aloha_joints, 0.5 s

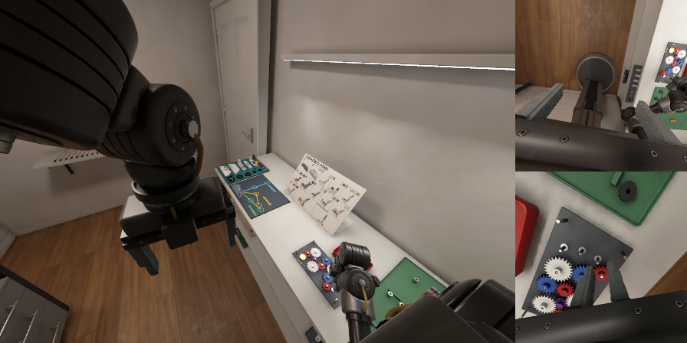R joints -7 -5 37 119 0 -111 92, 289 -430 64, 0 0 -100, -76 64 0, 20. L joints 141 4 -93 119 -60 43 -144, 317 -1 537, 0 0 -100, 0 -100 0, 110. Torso joints 936. Base. Head -23 34. Camera 132 -34 800, 76 -32 -57, -39 -92 0
[2.464, 0.062, -1.628, 2.080, -1.040, 0.755, -2.505, 1.00, -0.117, -0.087, 0.654, 2.078, 0.008, -1.930, 1.604, 0.18, 0.936, 0.000, 0.000, 0.000, -0.399, 0.601]

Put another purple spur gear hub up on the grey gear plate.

[2.465, 0.061, -1.627, 2.080, -1.040, 0.755, -2.503, 1.00, -0.074, -0.170, 0.942, 2.108, -0.105, -1.927, 1.513, 0.24, 0.936, 0.000, 0.000, 0.000, -0.399, 0.601]
